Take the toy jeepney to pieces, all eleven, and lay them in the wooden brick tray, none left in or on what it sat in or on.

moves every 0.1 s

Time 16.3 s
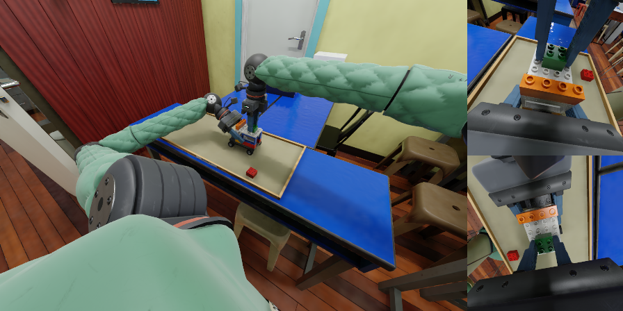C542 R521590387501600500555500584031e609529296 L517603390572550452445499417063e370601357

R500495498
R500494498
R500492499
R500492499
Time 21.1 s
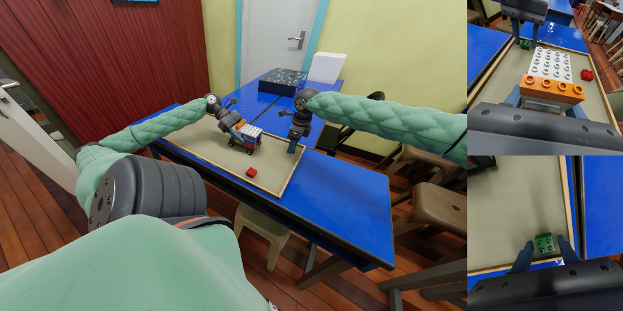C542 R566613383501600500555500584048e635544278 L517603390572550452445499417063e369602357

hold
hold
hold
hold
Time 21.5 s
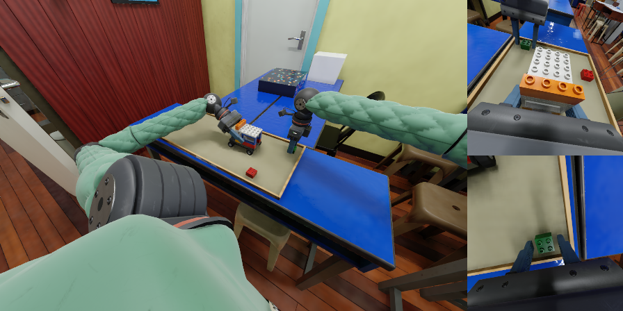C542 R566613383501600500555500584048e635544278 L517603390572550452445499417063e369602357

hold
hold
hold
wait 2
R500496499
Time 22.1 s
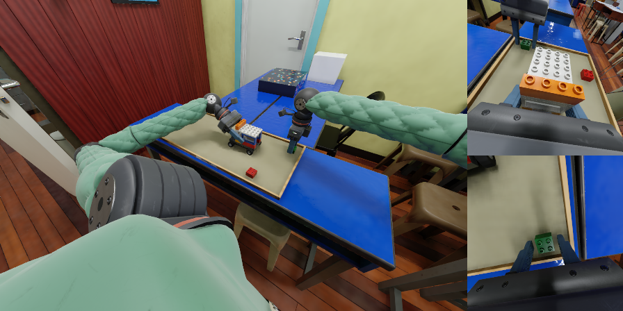C542 R566613383501600500555500584048e635544278 L517603390572550452445499417063e369602357

R500492499
R500486498
R499481498501500501532
R494477499501500502500e496492503
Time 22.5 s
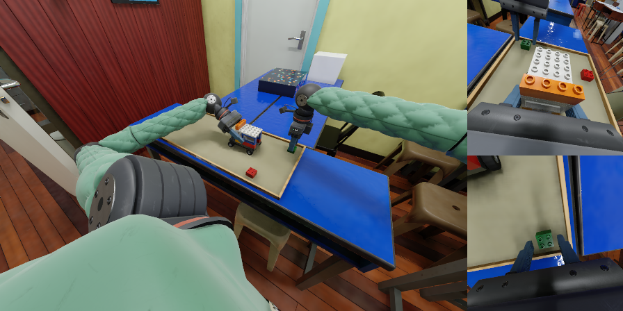C542 R566609383500600500555500584048e636542278 L517603390572550452445499416063e369602357

R487474499502500503500
R478473499504500505500
R471472498505500507500
R467471498505500508500
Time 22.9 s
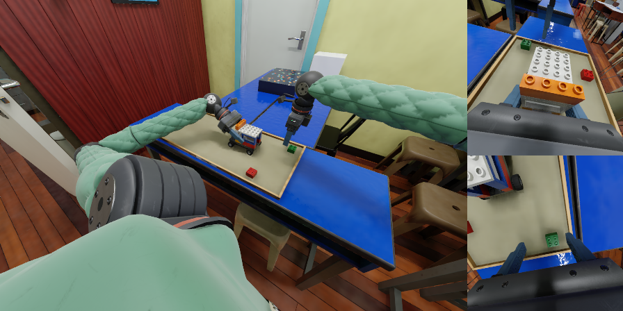C542 R558598383493600505555500584080e635539278 L517603390572550452445499417063e369602357

R464470498505500508500e494498505
R464471498506500508500
R463471498506500508500
R463476500505500509500
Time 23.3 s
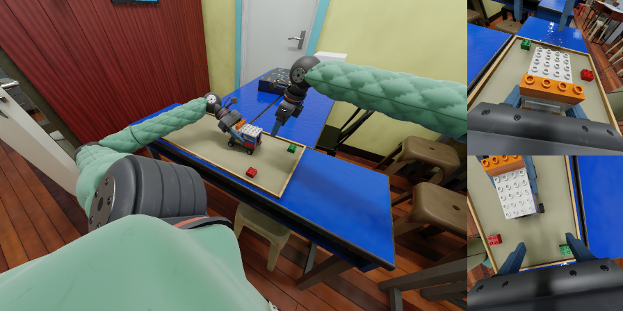C542 R543586383482598512555499584080e634537279 L517603390572550452445499417063e370601357

R462480503505500508500
R463487508504500507500
R463491513504500506500e480508519
R462495515504500506500e477509521
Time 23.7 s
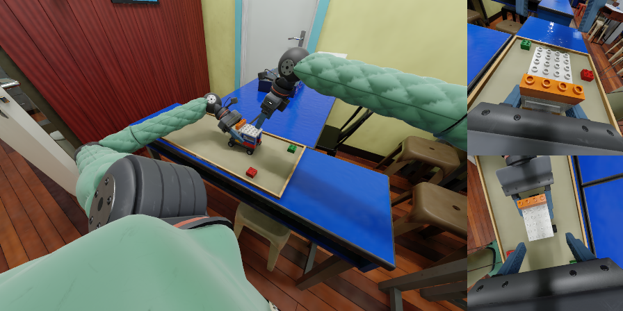C542 R528581386473594518555500584080e629539284 L517603390572550452445499417063e370602357

R462496515504500506500e477509520
R467499513504500505500e479512518
R473500511503500504500e481509515
R481504508e485510512
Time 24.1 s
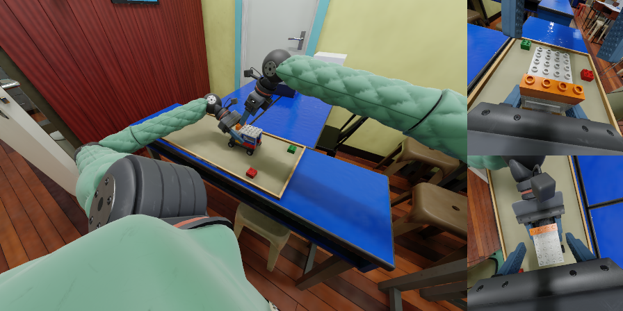C542 R515581392467592522555500584080e621542290 L517603390572550452445499417063e370602357

R490506505501500501500e489510509 Le501502501
R494507503e492508506
R496510501
R496508501
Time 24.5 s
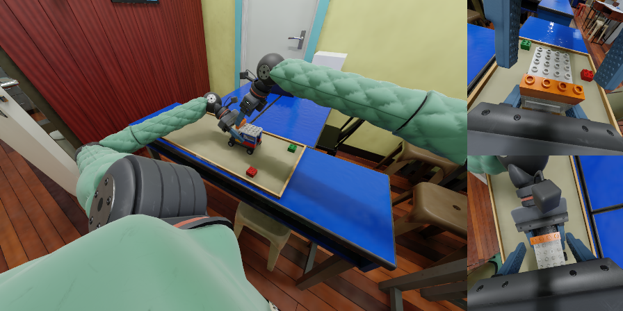C542 R511584394465591523555500584080e619543292 L517602390572550452445499417063e370602357

R496508501
R496508501
R496507501
R497505500
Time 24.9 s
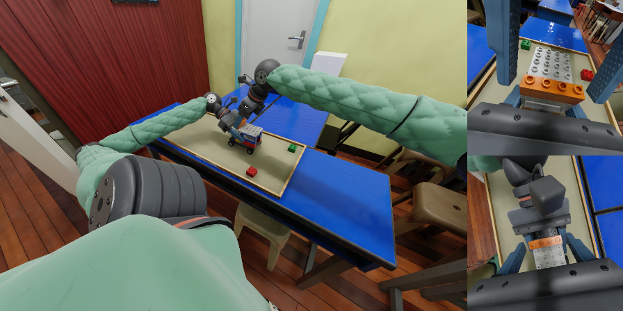C542 R509587395465591523555500584080e617545293 L517602390572550452445499417063e370602357

R498503500
hold
hold
hold
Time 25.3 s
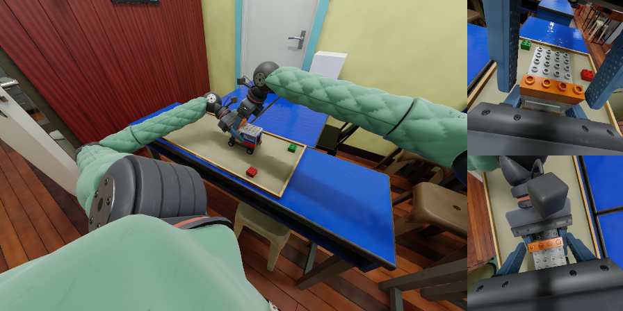C542 R509589396465591523555500584080e617546294 L517602390572550452445499416063e370602357

hold
hold
hold
hold
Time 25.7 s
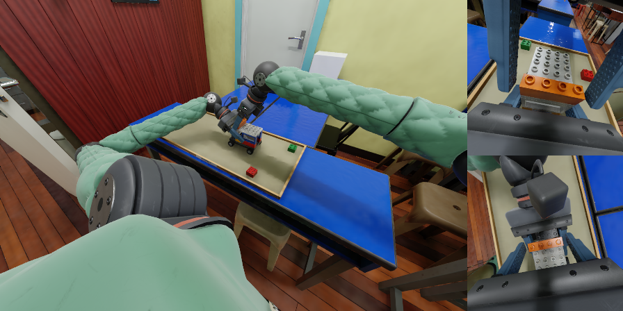C542 R509589396465591523555500584080e617546294 L517602390572550452445499417063e370602357

hold
hold
hold
hold
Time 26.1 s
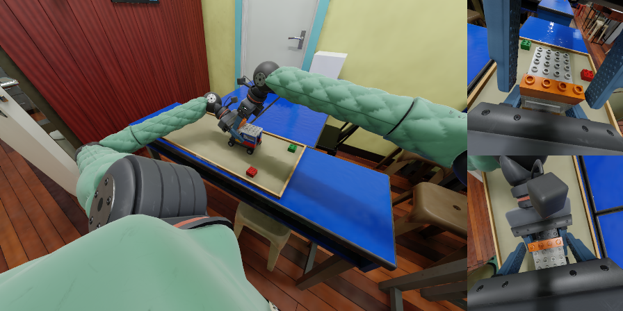C542 R509589396465591523555500584080e617546294 L517602390572550452445499417063e370602357

hold
hold
hold
hold
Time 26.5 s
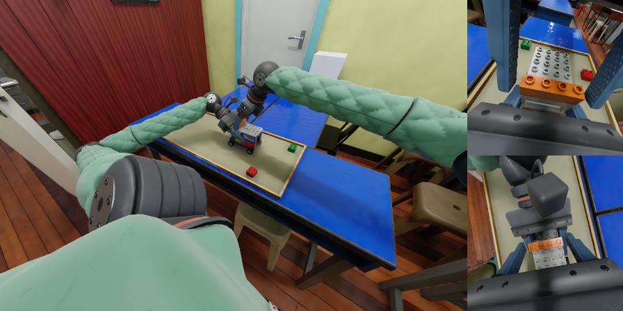C542 R509589396465591523555500584080e617546294 L517602390572550452445499417063e370602357

hold
hold
hold
hold
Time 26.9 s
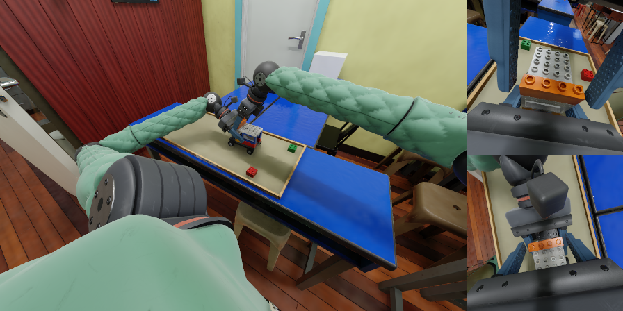C542 R509589396465591523555500584080e617546294 L517602390572550452445499417063e370602357

hold
hold
hold
hold
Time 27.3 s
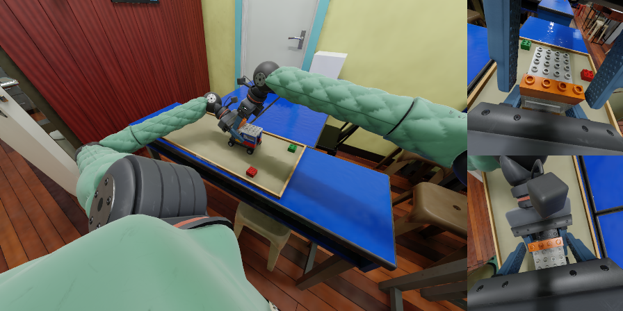C542 R509589396465591523555500584080e617546294 L517602390572550452445499417063e370602357

hold
hold
hold
hold
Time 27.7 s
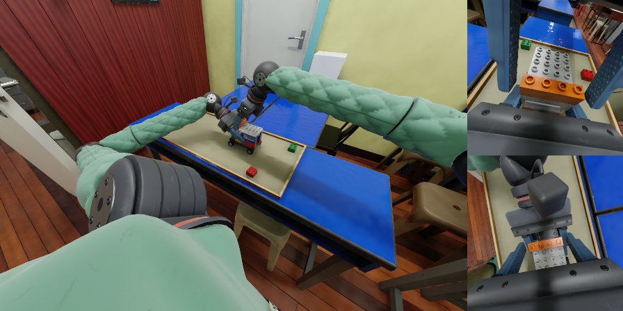C542 R509589396465591523555500584080e617546294 L517602390572550452445499417063e370602357

hold
hold
hold
hold
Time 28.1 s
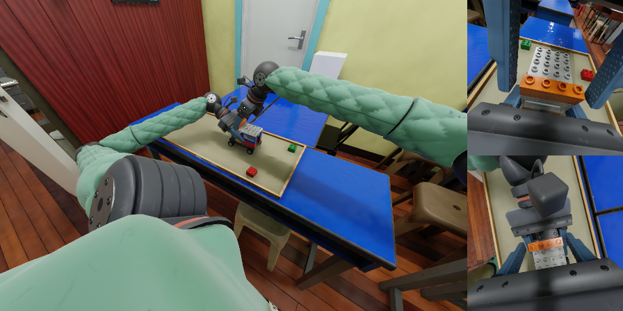C542 R509589396465591523555500584080e617546294 L517602390572550452445499417063e370602357

hold
hold
hold
hold
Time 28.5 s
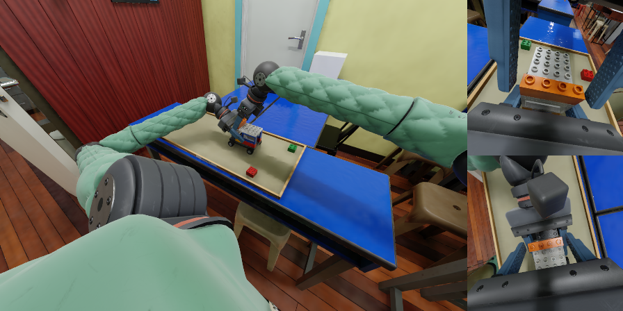C542 R509589396465591523555500584080e617546294 L517602390572550452445499417063e370602357

hold
hold
hold
hold
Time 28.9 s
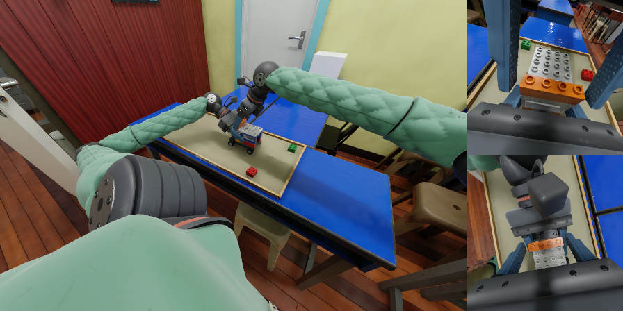C542 R509589396465591523555500584080e617546294 L517602390572550452445499417063e370602357

hold
hold
hold
hold
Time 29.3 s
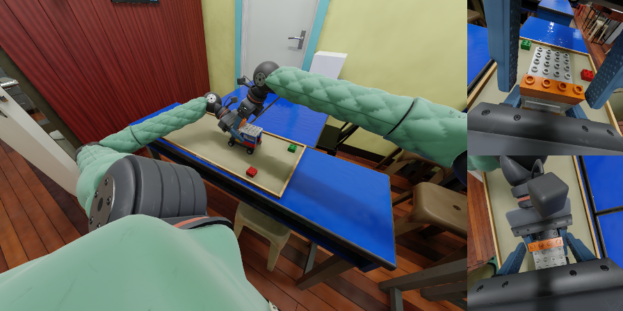C542 R509589395465591523555500584080e617546294 L517602390572550452445499417063e370602357

hold
hold
hold
hold
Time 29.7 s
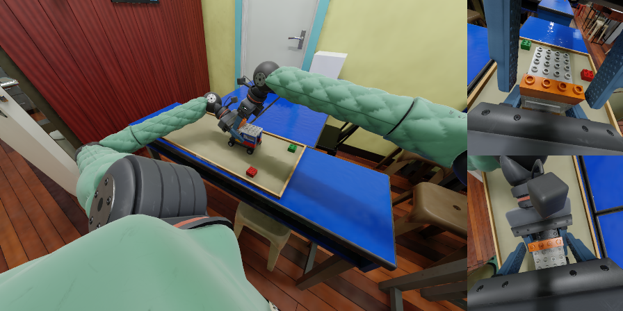C542 R509589395465591523555500584080e617546294 L517602390572550452445499417063e370602357

R500498498500500500493
hold
R500499499501500500493
R500499499501500500493
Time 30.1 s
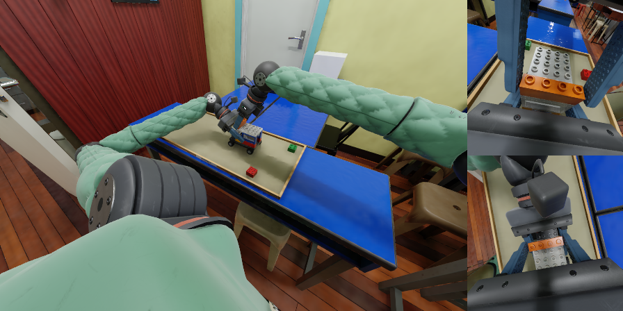C542 R509589395465591523555500584069e617546293 L517602390572550452445499417063e370602357

R499499499500500500493
R499498498500500500493
R499498498
hold
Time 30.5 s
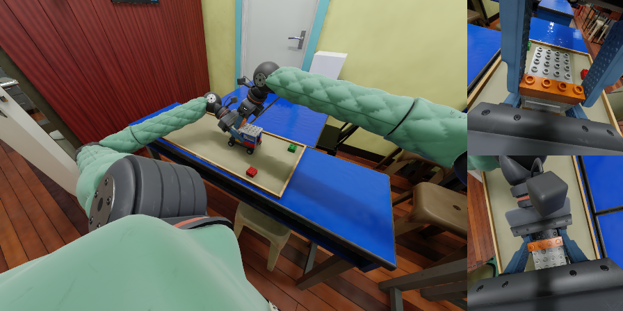C542 R509589395465591524555499584063e617546293 L517602390572550452445499417063e370602357

R499498498500500500493
hold
hold
hold
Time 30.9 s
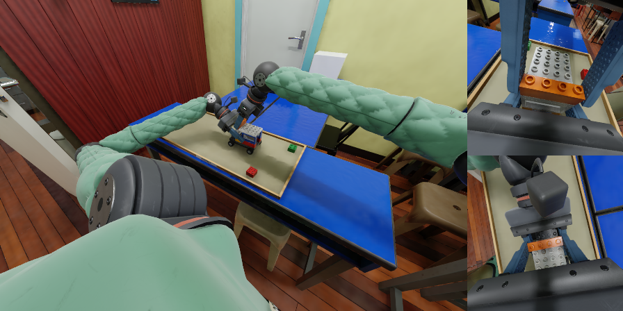C542 R509589395465591524555499584063e617546293 L517602390572550452445499417063e370602357

hold
R499497499
R499496499
R500494499
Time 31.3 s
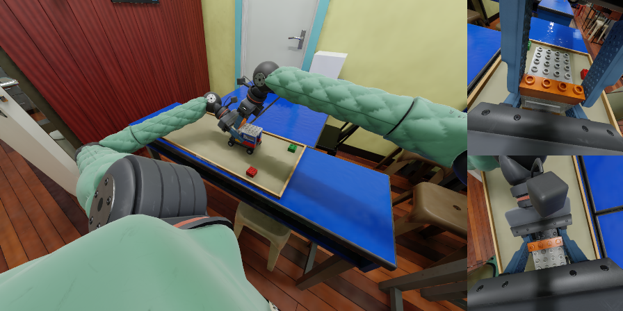C542 R509589395466591523555499584063e617546293 L517602390572550452445499417063e370602357

R500492498
R500491498
R500491498
R500494499
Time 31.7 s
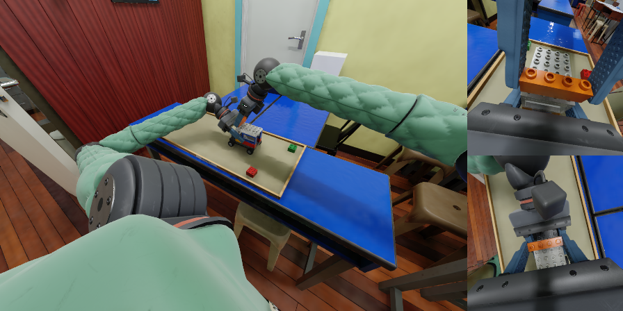C542 R509586395465591524555499584063e617545293 L517602390572550452445499417063e370602357

R500495499
R500495499
hold
R500497499
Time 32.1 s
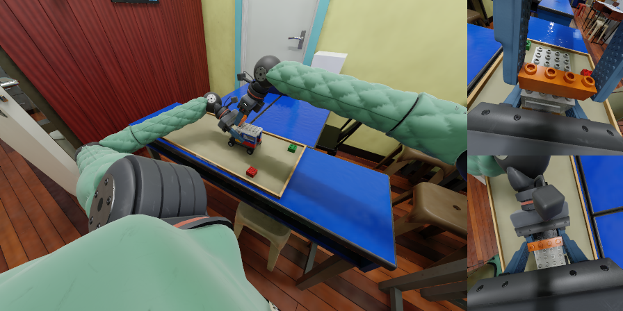C542 R509585395465591523555499584063e617544293 L517602390572550452445499417063e370602357

hold
hold
hold
hold
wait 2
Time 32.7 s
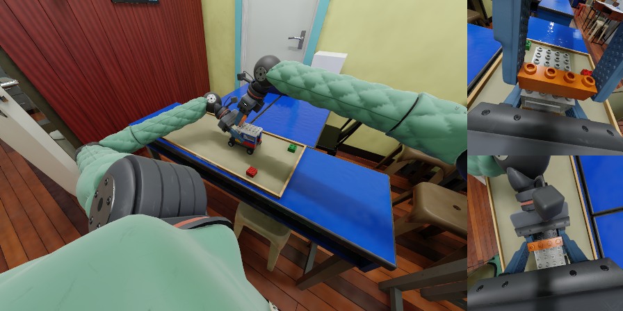C542 R509585396465591523555499584063e617544294 L517602390572550452445499417063e370602357

R503498495
R507497491
R513496484e512501492
R518496479e518500487
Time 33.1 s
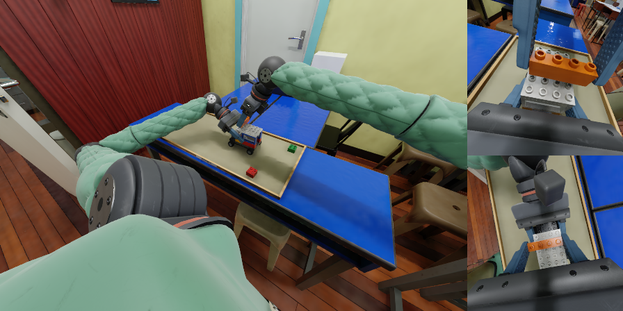C542 R513585391465591524555499584063e621545291 L517603390572550452445499416063e370602357

R522496475e521500484
R523498473e522503482
R523497473e523505481
R522497474e522505481
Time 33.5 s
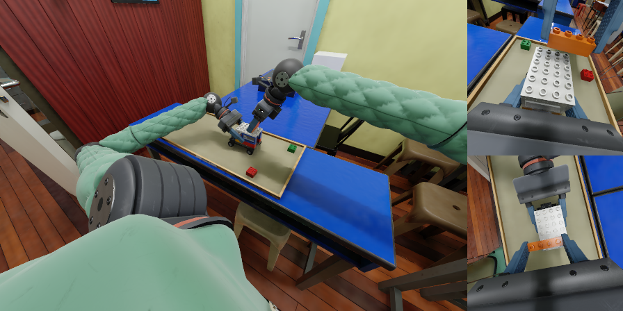C542 R522585381465591524555499584063e631545282 L517603390572550452445499417063e370603357

R522498473e522504480
R521503472e520505480
R518506473e518506481
R515511472
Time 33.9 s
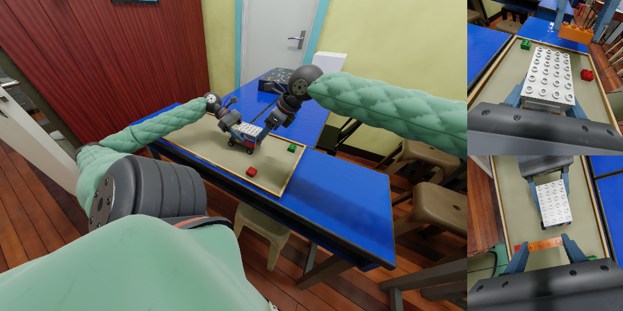C542 R530585370465591524555499584063e641545273 L517602391572550452445499417063e370602357

R512514472
R510518472
R510519472
R510519472
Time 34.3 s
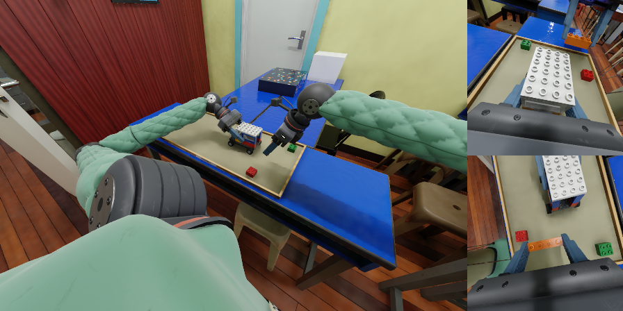C542 R535593359465591524555499584063e648549264 L517602391572550452445499416063e370602357

R511517473e514512482
R511517472e514509481
R510517472
R510519473
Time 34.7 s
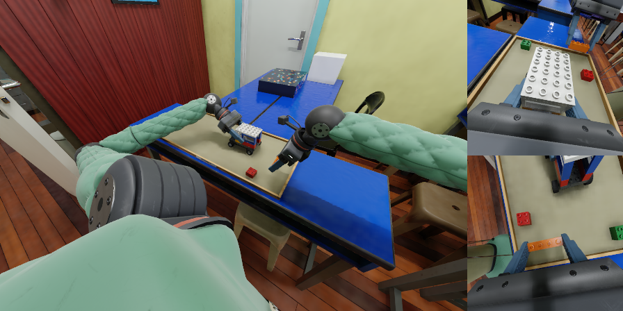C542 R539601349465591524555499584063e655554256 L517603391572550452445499417063e370602357

R508515480
R505513485
R502511492
R500509496
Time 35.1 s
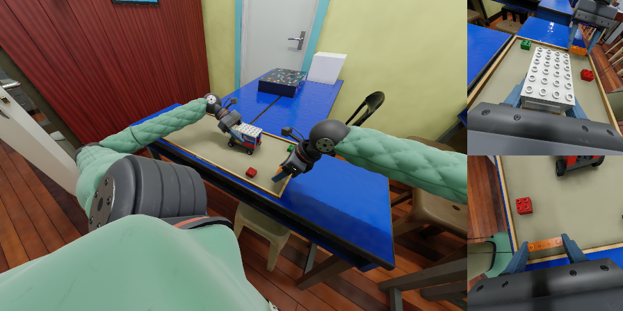C542 R541608343465591524555499584063e658558250 L517603391572550452445499417063e369602357

R499508498
R500508498
R500508499
R500507499
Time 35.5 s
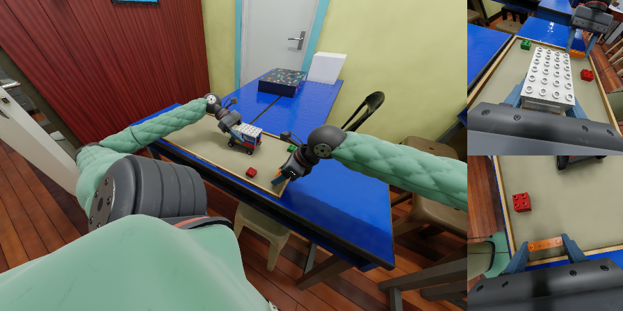C542 R541612343465591523555499584063e658561250 L517603391572550452445499416063e369602357

R500504499
R500502499
hold
hold
hold
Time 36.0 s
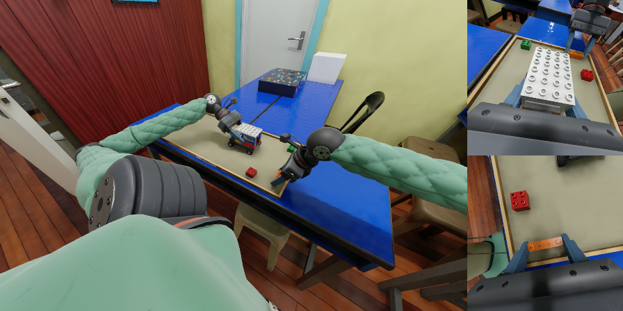C542 R542613343465591523555499584063e658562250 L517603391572550452445499416063e369602357

hold
hold
R500498499500500500517
hold
hold
